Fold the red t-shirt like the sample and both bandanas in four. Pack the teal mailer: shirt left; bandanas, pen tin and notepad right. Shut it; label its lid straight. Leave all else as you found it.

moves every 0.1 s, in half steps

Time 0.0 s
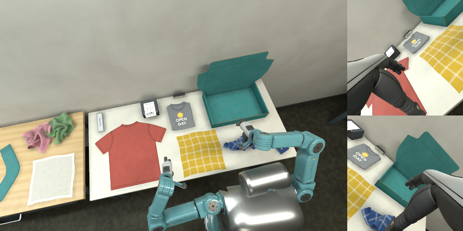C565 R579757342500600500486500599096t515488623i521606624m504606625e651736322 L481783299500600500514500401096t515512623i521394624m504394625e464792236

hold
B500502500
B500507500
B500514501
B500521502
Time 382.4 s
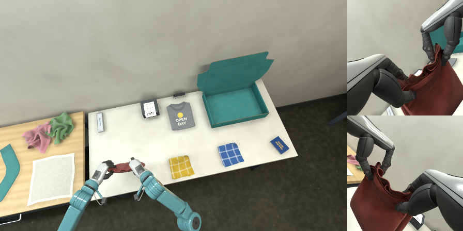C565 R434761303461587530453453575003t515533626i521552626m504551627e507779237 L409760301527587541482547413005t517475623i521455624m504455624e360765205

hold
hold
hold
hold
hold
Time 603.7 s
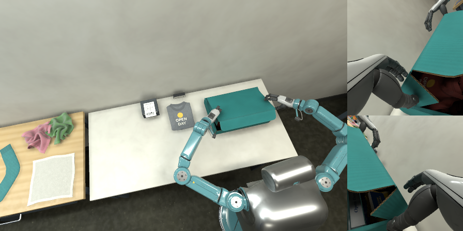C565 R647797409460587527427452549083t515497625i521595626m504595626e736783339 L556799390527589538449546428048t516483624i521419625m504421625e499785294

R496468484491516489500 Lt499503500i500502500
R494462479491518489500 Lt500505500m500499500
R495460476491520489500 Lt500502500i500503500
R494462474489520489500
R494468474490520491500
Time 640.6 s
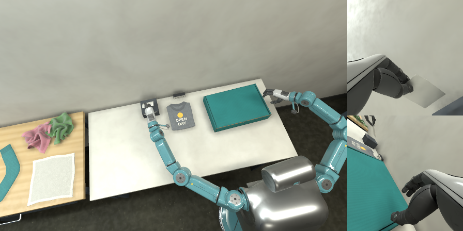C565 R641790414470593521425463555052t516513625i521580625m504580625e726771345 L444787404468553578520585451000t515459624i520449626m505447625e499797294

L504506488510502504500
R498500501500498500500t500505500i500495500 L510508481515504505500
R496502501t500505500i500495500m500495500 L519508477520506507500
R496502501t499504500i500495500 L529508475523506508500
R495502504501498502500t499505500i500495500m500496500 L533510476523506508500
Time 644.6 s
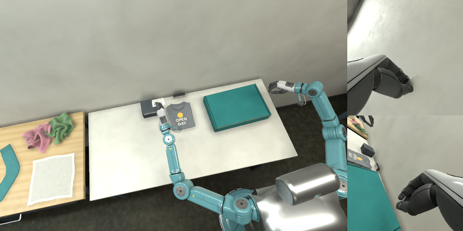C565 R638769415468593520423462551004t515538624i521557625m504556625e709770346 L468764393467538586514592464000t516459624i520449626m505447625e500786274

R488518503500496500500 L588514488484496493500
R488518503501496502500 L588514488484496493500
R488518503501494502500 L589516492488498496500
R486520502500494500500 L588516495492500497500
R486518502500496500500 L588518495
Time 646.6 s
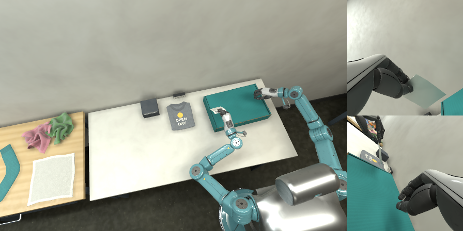C565 R623791417463592515415461535004t515538624i521557625m504556625e697780348 L563783389468553579520585451000t516459624i520449626m505447625e525803300

R486520502501496502500 L587512519e568506546
R486522503500494500500 L587510519e571506542
R486522502500494500500 L588512521e576504538
R486522502500496500500 L588510525e576500534
R486520502500496500500 L584508526e577498529
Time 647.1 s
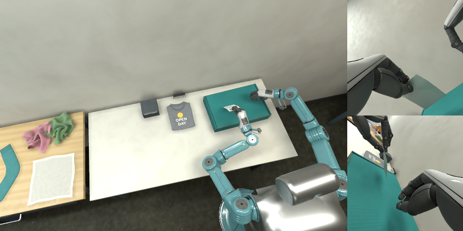C565 R619796418462592513414460531004t515538624i521557625m504556625e693782348 L586787395467553578520585451000t516459624i520449626m505447625e545804311

R486520503500494500500 L577508525e571496525
R488516503 L562508520e557494518
R492510501 L545504514e541494511
R496506500 L525502507e522496506
R498504501500498500500
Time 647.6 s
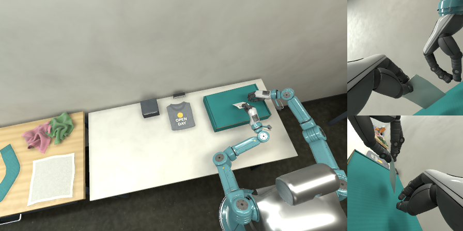C565 R617800418462592512413460528004t515538624i521557625m504556625e690782348 L601788400467553578520585451000t516459624i520449626m505447625e559802315

R500500500 Lt503490496i500510496m500505497
L500500500
B501500500
B510500500
B524500500
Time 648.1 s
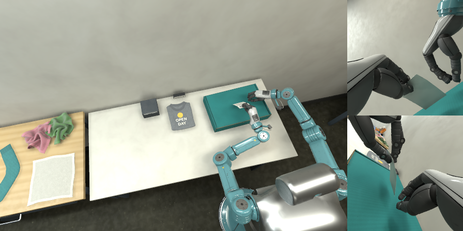C565 R616800419461591512413459527004t515538624i521557625m504556625e689782350 L601788401468553579520585451000t516459624i522449626m504447624e558802317

B534500500
B535500500
B524500500
hold
hold
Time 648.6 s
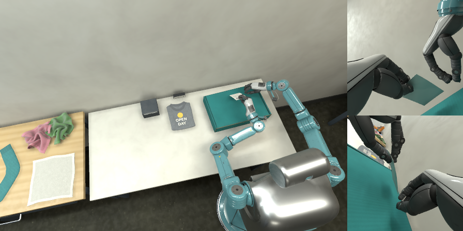C565 R613801434462592512413460528004t515538624i521557625m504556625e686782363 L597789416468553578520585451000t516459624i522449626m504447624e555803331

hold
hold
hold
R500500500
hold
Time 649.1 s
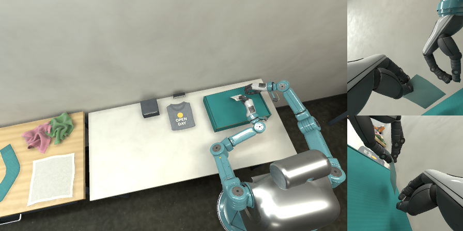C565 R614800433461592512413460528004t515538624i521557625m504556625e687782363 L598788414468553578520585451000t516459624i522449626m504447624e556803330

hold
hold
Le492484507
Le484466515
Le481454518
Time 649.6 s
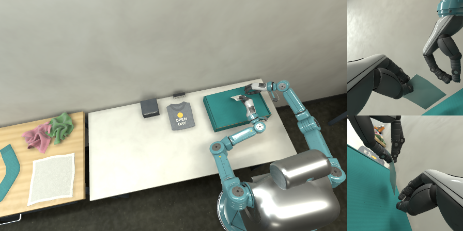C565 R613800433461591512413460528004t515538624i521557625m504556625e686782363 L598788414468553579520585451000t516459624i522449626m504447624e554799331

Le483452518
hold
hold
Lm500503498e499494503
hold
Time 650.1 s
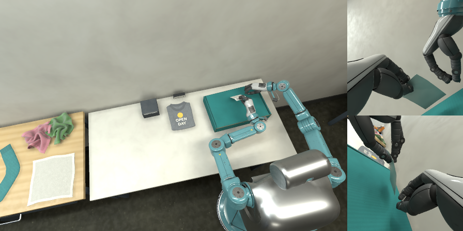C565 R613800433461591512413460528004t515538624i521557625m504556625e686782363 L598788414468553578520585451000t516459624i522449626m504447624e552793334

hold
L500504500
L498510501
R498502501 L496516501
L496520501
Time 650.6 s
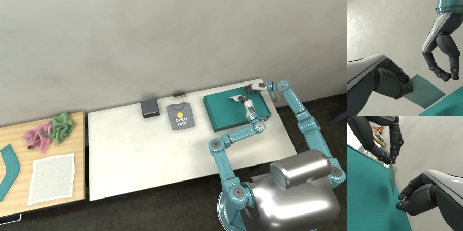C565 R613800433461591512413460528004t515538624i521557625m504556625e686782363 L597790414468553578520585451000t516459624i522449626m504447624e551793333

R496502501 L496522501
R496504501 L498520501
R494506500 L498520501
R494506500 L500520500
R491508499 L501520497
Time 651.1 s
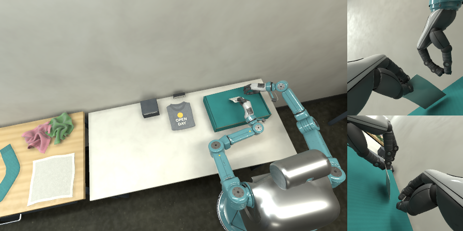C565 R612801433461591512413460528004t515538624i521557625m504556625e685782363 L597796415468553578520585451000t516459624i522449626m504447624e551796332

R487508499 L504518494
R482510499 L504516490
R478510498 L503516486
R478510498 L502514488e497502497
R478510498 L501512491
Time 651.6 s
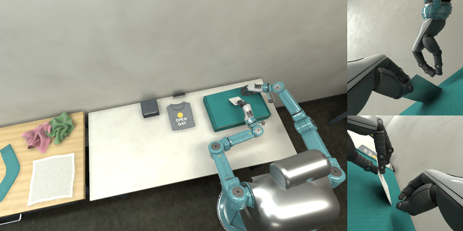C565 R607804433461591512413460528004t515538624i521557625m504556625e681783362 L598800412468553579520585451000t516459624i522449626m504447624e551799331

R480508499 L501510493
R480508499 L501512493
R480506497 L502510495
R480506497 L500508496
R480506497 L500508496
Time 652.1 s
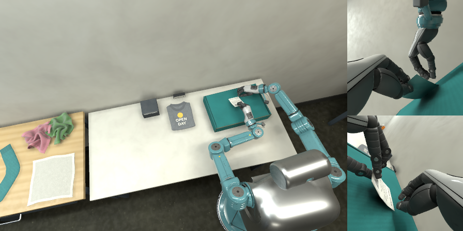C565 R602806432462592512413460528004t515538624i521557625m504556625e677783362 L598803410468553578520585451000t516459624i522449626m504447624e551800330

R479506496 L500510496
R479506496 L500510496
R480506497 L501508497
R480504497 L501508497
R479504496 L503508497
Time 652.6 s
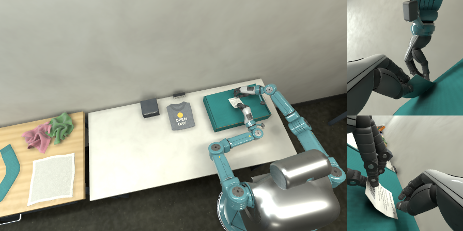C565 R596807432461591512413460528004t515538624i521557625m504556625e673783362 L598805409468553578520585451000t516459624i522449626m504447624e551801330

R481504495 L501506497
R481504495 L501506497
R486504497 Li498511496m500503499
R488502498 L501504497
hold
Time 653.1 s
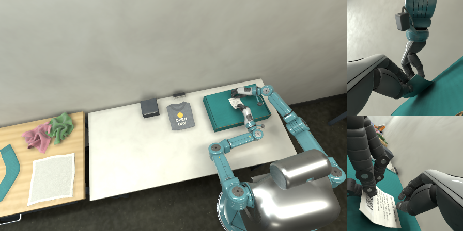C565 R592808430461592512413460528004t515538624i521557625m504556625e670783361 L598806409468553578520585451000t516459624i521450626m504447624e551802329

R497500499
hold
hold
hold
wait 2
R502500499
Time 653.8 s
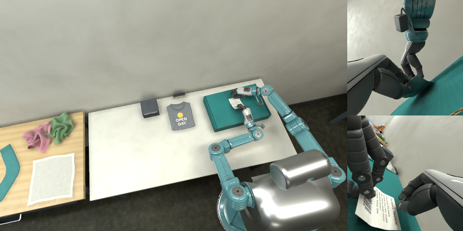C565 R592808430461591512413460528004t515538624i521557625m504556625e670783361 L598806409468553578520585451000t516460624i521450626m504447624e551802329

hold
hold
hold
R499504498
R503510497
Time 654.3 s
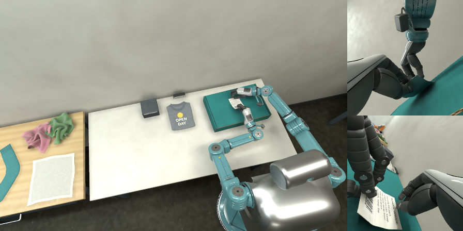C565 R592809430461591512413460528004t515538624i521557625m504556625e670783361 L598806409468553578520585451000t516460624i521450626m504447624e551802329

R504516494
R504518494
R503516497
R503514497t500499500
hold
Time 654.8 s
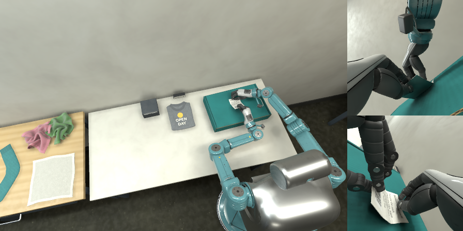C565 R593812429461591512413459528000t515541623i521557625m504556625e672786361 L598806409468553578520585451000t516460624i521450626m504447624e551802329

R500510500t500496501
Rt500494501
Rt499493502
hold
Rt499492502
Rt499492502
Rt499491503
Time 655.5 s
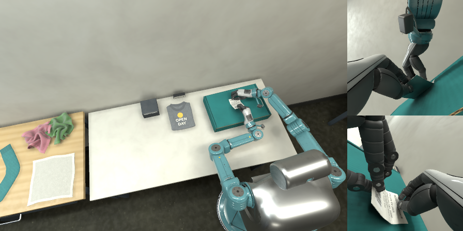C565 R593812429461591512413459528001t515540623i521557625m504556625e672786361 L598806409468553578520585451000t516460624i521450626m504447624e551802329

Rt500491503
Rt500490503 Lt501494498i499505498m500501499
Lt500499500i500499500m500501500
Rt500489502 Lt500501500m500499500
R500510500t500488503 Lt500501500i500498501m500498500
Lt500502500i500496501m500497500
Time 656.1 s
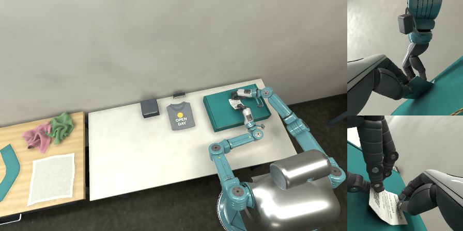C565 R593812429461591512413459528002t515539624i521557625m504556625e672786361 L598806409468553578520585451000t515462624i521450625m504446624e551802329

Rt500488503 Lt500502500i500492502m500496500
Lt500508499i500486500m500492500
Rt500487502 Lt500509500i500492499m500494501
R500510500 Lt500509500i500491500m500495501
Lt500506500i500496500
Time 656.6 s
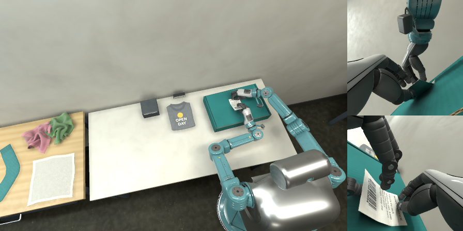C565 R592811429461591512413459527003t515538624i521557625m504556625e672786361 L598806409468553578520585451018t515472624i521439626m504438625e551802329

Rt500487503 Lt500504500
Li500500499
L501500497
L502500495t500499500
L504500488t500498500
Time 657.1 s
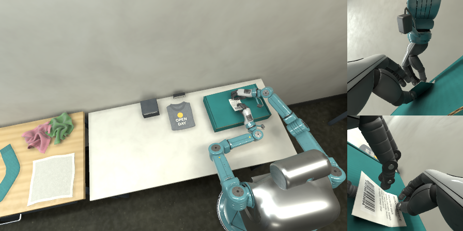C565 R592811429461591512413459527005t515536625i521557625m504556625e672786361 L598807408468553578520585451022t516475624i521438625m504438625e551802329

R503512501 L506500483t500497499
R503512501 L506498478t499497499
R503512501 L505498476t499497499
R501512502t496492501 L505496474t499497500e494498502
R501512502t494493501 L503494475t498497500
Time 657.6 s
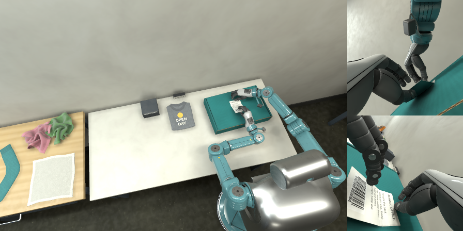C565 R593811429461591512413459528007t518534625i521557625m504556625e673786361 L599806403468553579520585451019t516471624i521438625m504438625e550803328

R501510502t493494500 L504492477t498497500
L504492479
Rt495495500 L501494482
Rt495496501 L500496489
Rt495497501 L500498494
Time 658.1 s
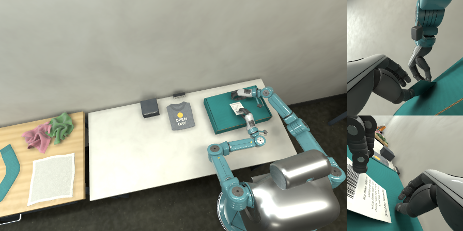C565 R592811429461591512413459528008t515534625i521557625m504556625e673786361 L600805398468553579520585451016t514469624i521438625m504438625e550803328

R501510504t495498501
Lt501501500
R501510502t496498500
hold
Rt497498500
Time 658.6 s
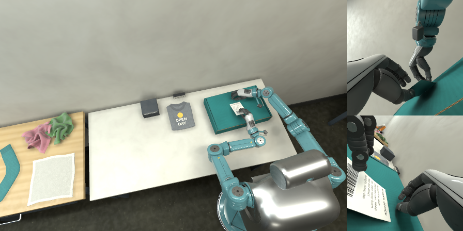C565 R593811429461591512413459528005t514536625i521557625m504556625e673786361 L600805398468553578520585451017t515470624i521438625m504438625e549804328

Lt500501500
Rt498498500
R499510503 L501502502
hold
Rt498498501
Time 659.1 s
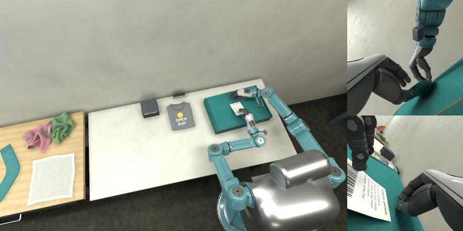C565 R593811429461591512413460528004t514537624i521557625m504556625e673786361 L600805398468553578520585451018t515471624i521438625m504438625e550804328

hold
Rt499498501
hold
R498504501
R498496501 Lt501500501
R499488496t500498500
R499482492 L500500500
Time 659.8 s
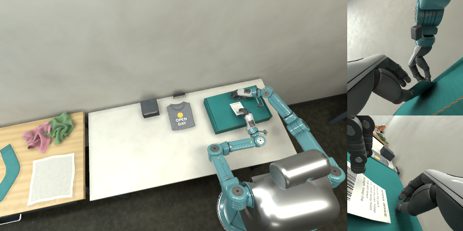C565 R592810429462592512413460528006t513536625i521557625m504556625e673786361 L600805398468553578520585451018t515471625i521438625m504438625e550804328

R500484485t501501499
R502490478t501502500
R504494473 Lt500499499
R505498470t501501500
R504504473
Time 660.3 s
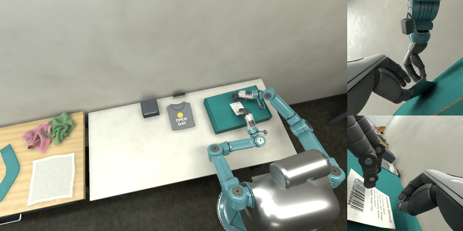C565 R593807422462591512413460528004t515537625i521557625m504556625e679789361 L600805398468553578520585451017t516470624i521438625m504438625e550804328

R503508475 Lt499500500
R501508480
R501506487 Lt499501500
hold
hold
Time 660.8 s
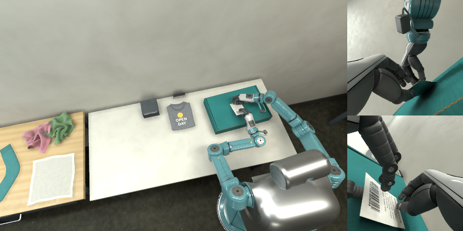C565 R594809418462592512413460528004t515537624i521557625m504556625e683793360 L600805398468553578520585451018t515470624i521438625m504438625e550804328

R500500500
hold
R500502500
R502508499
R501516497
R500518500
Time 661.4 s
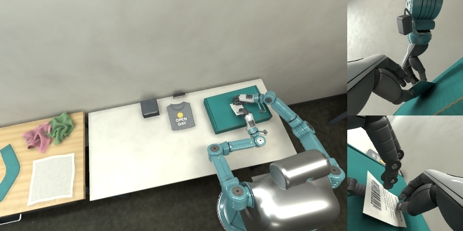C565 R594811418461591512413460528004t515537624i521557625m504556625e683794359 L600805398468553578520585451018t515471624i521438625m504438625e550804328

R500516500
R500516500
R500516500
Rt500497501
Rt500496501 Lt501499500
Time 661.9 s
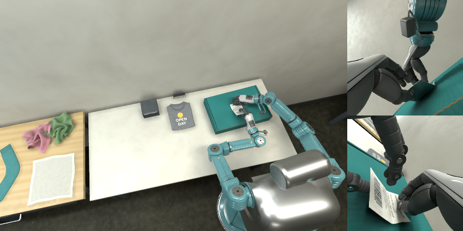C565 R594812418461591512413459528001t515541623i521557625m504556625e684794359 L600805398468553578520585451018t515471624i521438625m504438625e550804328

Rt500495502
Rt499494502
Rt499493502
Rt499492502
hold
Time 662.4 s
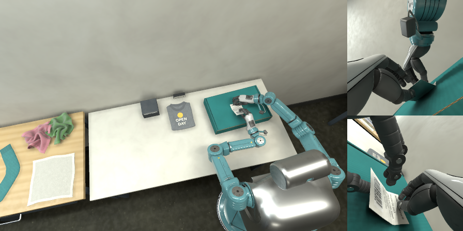C565 R594812418461591512413459527001t515540623i521557625m504556625e683794359 L600805398468553578520585451018t515470624i521438625m504438625e550804328

Rt499491502
hold
Rt499490503
Lt500503500i500496500m500496500
Rt499490503 L499502498497500499500t500507500i500494500m500494500
Rt499489502 L501504497497502499500t500508500
R500514500t499489502 L502502495497502499500t500506500
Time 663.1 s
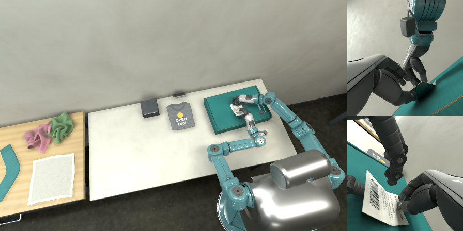C565 R594812418461591512413459527002t515539624i521557625m504556625e683794359 L600805397468554578520584450028t515476625i521433625m504433625e549804328

Rt499488502 L503502492495502498500t500504500
L499500503500500500500t500501500
L497502508500500500500t500497500
Rt500488503 Lt500496500
Lt500496500
